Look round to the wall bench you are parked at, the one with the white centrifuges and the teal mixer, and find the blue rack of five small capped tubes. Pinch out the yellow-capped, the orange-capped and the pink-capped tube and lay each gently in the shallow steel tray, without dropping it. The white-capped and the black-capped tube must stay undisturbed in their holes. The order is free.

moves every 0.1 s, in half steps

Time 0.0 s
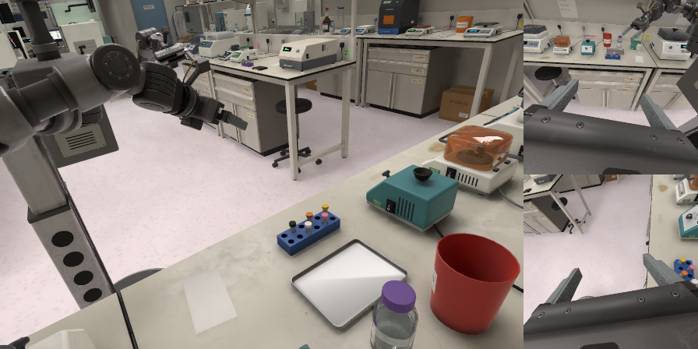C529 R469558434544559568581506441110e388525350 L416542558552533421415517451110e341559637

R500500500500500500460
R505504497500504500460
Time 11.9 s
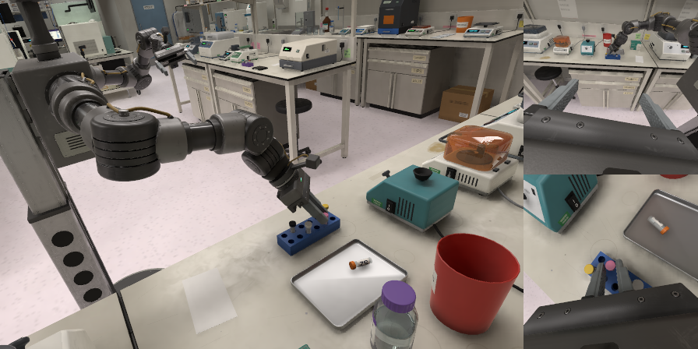C529 R524613402561579490483500401019e437541369 L416542558552533421415517451110e341559638

hold
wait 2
R500494500500500500495
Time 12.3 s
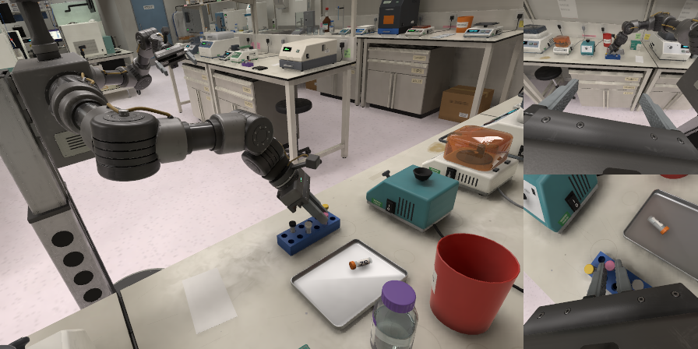C529 R524613402561579490483500401016e437541369 L416542558552533421415517451110e341559637

R500484500
R500466500
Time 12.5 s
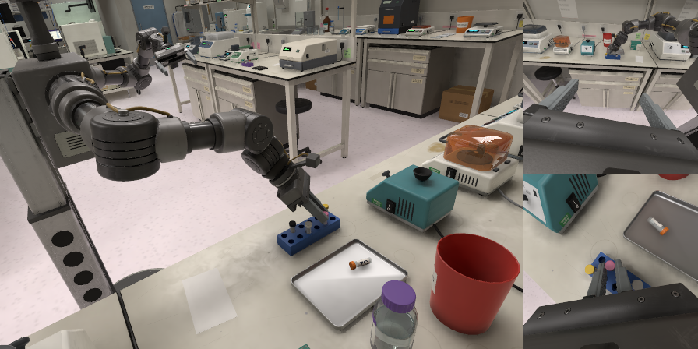C529 R524612402561579490483500401016e437541369 L417542558552533421415517451110e341559637

R500448500
R500440500
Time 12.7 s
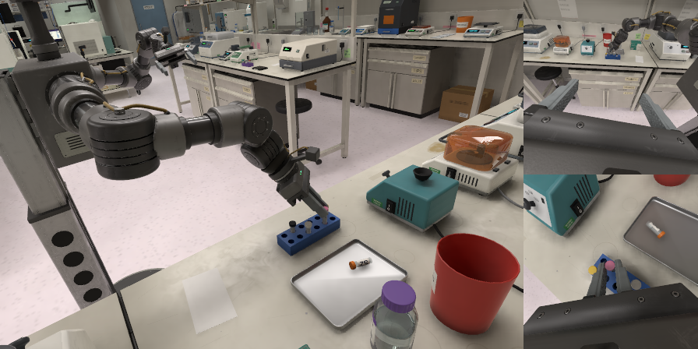C529 R524607402561579490483500401016e436540369 L417542558552533421415517451110e341559638

R500448500
R500464500
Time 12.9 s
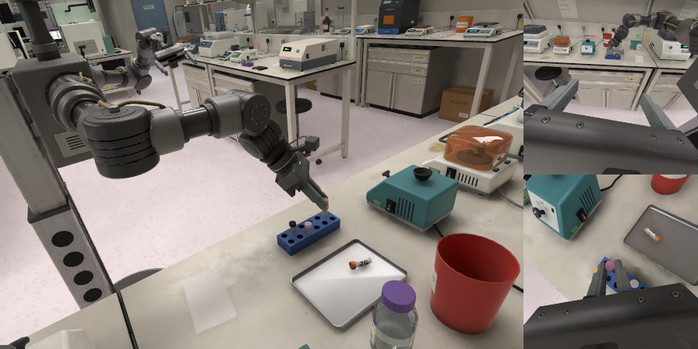C529 R524601402561579490483500401016e436539369 L416542558552533421415517451110e341559638

hold
R500496500
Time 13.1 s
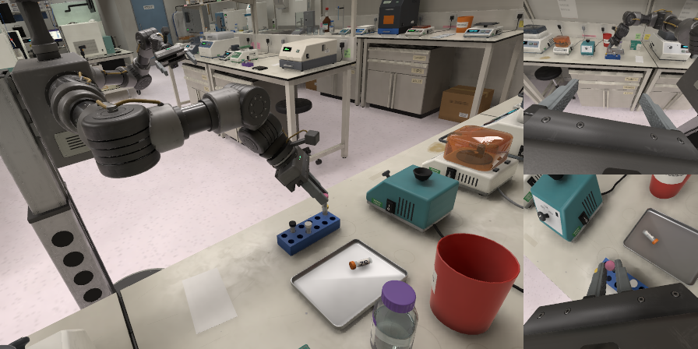C529 R524599402561579490483500401016e436539369 L416542558552533421415517451110e341559637

hold
hold
hold
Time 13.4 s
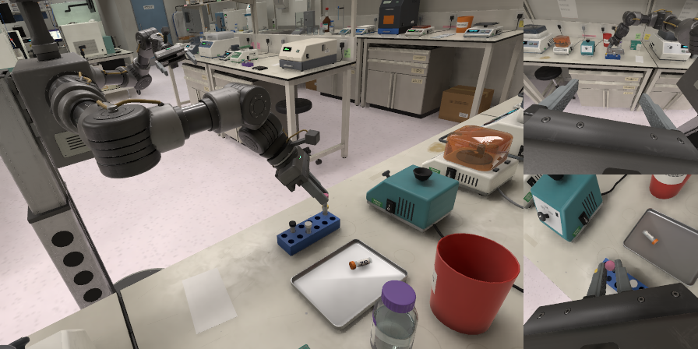C529 R524599402561579490483500401016e436539369 L416542558552533421415517451110e341559638

R501500496507508501500
R500498487517520501500
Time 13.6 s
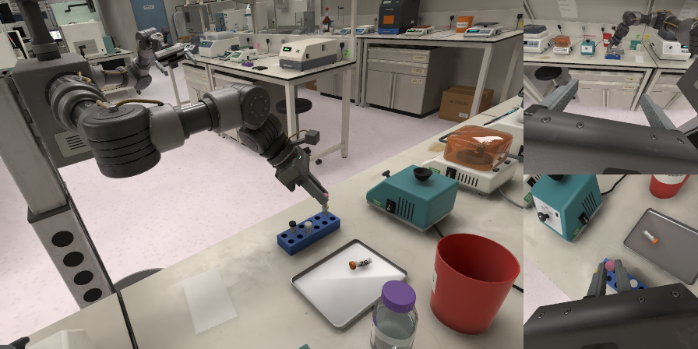C529 R524599402561579490482501402016e436539369 L416542558552533421415517451110e341559637

R500496472537542503500
R498494456556562502500
